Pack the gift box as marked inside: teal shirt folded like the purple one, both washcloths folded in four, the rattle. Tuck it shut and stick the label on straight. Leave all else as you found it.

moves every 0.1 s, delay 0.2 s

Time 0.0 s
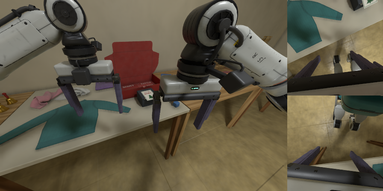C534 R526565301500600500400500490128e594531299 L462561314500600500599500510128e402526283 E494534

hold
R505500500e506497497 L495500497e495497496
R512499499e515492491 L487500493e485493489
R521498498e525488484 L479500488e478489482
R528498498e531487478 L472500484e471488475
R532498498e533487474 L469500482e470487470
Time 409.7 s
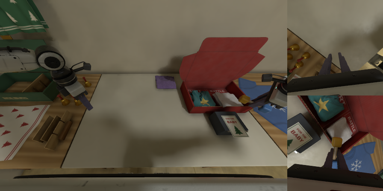C550 R648608329520594527558466574015e637535236 L429605320500600500576500435028e377518269 E500550

R495499527503485498500e497494516 Le500501500
R496500528502486499500
R497499530503487499500
R497502531503487499500
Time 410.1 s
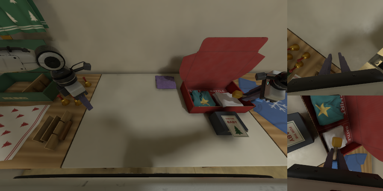C550 R646608341515593534539462584015e636533244 L429605320500600500576500435028e377518269 E500550

R498502534503487499500
R498503535503488499500
R498504534503488499500
R498505533504488499500
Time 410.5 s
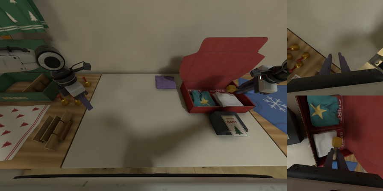C550 R645609355509591540521459589015e632532255 L429605320500600500576500435028e377518269 E500550

R498506530503488499500
R499509526502490499500
R500513522502493500500
R501518517501495500500
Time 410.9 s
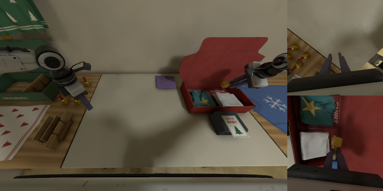C550 R644612369502590544505456589015e627535267 L429605320500600500576500435028e377518269 E500550

R501520513501497499500
R501518509501498499500
R501514506
R500508503500499500500
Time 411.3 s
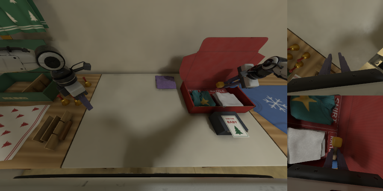C550 R644620375500589546500454589015e621542275 L429605320500600500576500435028e377518269 E500550

hold
hold
hold
hold
hold
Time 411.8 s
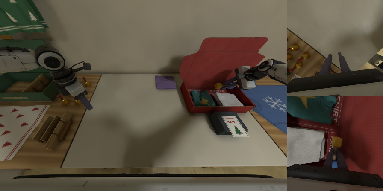C550 R644622376500589546499454589015e619543277 L429605320500600500576500435028e377518269 E500550

R501501501
R501503501
R500504502
R499505503
R499506503
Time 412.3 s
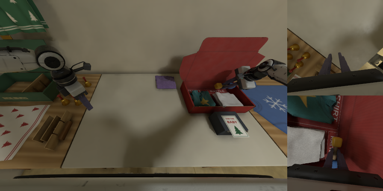C550 R644623376500589546499454589015e618544278 L429605320500600500576500435028e377518269 E500550

R500505502
R500505502
R500505502
R500505502
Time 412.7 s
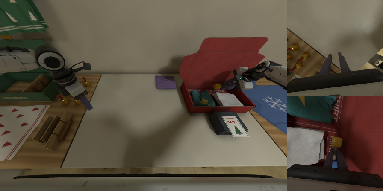C550 R644626377499589546499454589015e616546280 L429605320500600500576500435028e377518269 E500550

R500505502
R500505502
R500505502
R500505501
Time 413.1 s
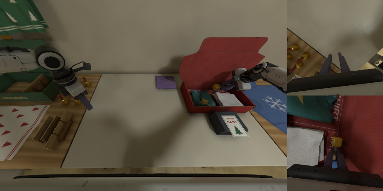C550 R644628378499589546499454589015e614548282 L429605320500600500576500435028e377518269 E500550

R500505500
R501505500
R501505501
R500506501
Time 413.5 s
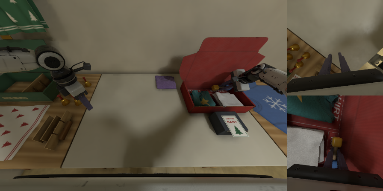C550 R644630378499589546500454589015e612550283 L429605320500600500576500435028e377518269 E500550

R500506500
R500505500
R500505501
R500506501
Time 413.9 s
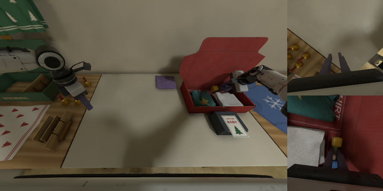C550 R644633378499589546499454589015e609552284 L429605320500600500576500435028e377518269 E500550

R499506500e486508509
R499505499e493505505
R500500500e504498498
hold
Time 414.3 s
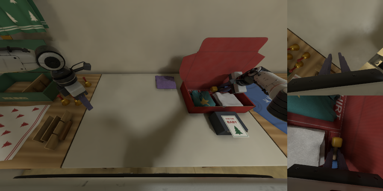C550 R644635379500589546500454589015e605555288 L429606320500600500576500435028e377519269 E500550

hold
hold
hold
hold
R500499499499500500507
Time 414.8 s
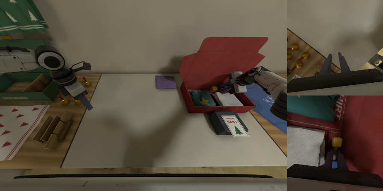C550 R644634379500589546499454589015e606554287 L429605320500600500576500435028e377518269 E500550

R500499499499500500515
R500499499500500500509
R500499499
hold
hold
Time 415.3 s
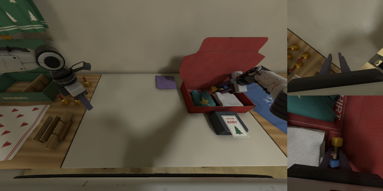C550 R644634378500589545499455589030e607553286 L429605320500600500576500435028e377518269 E500550

hold
hold
hold
R500494498
R501487496
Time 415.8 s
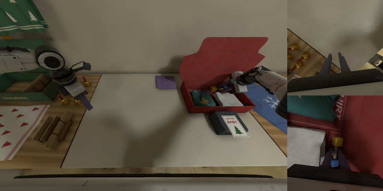C550 R644634378500589545499455589024e608553286 L429605320500600500576500435028e377518269 E500550

R501479493
R499476491500500500504
R499474489
R499474488500500500500
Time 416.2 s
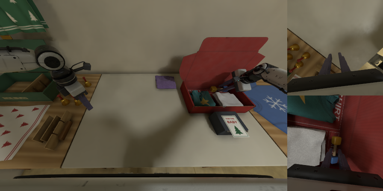C550 R644626375500589545499455589024e618545278 L429605320500600500576500435028e377518269 E500550

R499475487500500500497
R498478485
R498480482
R498482481
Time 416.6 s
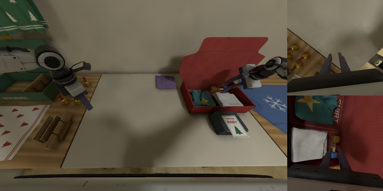C550 R644615370501589546499454589028e626537268 L429605320500600500576500435028e377518269 E500550

R499484481
R499486482
R499490485
R499494489
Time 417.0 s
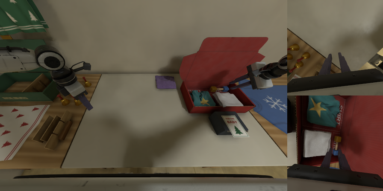C550 R643608361501589546499454589025e631534258 L429605320500600500576500435028e377518269 E500550

R499497495
hold
hold
R501501494497500500497
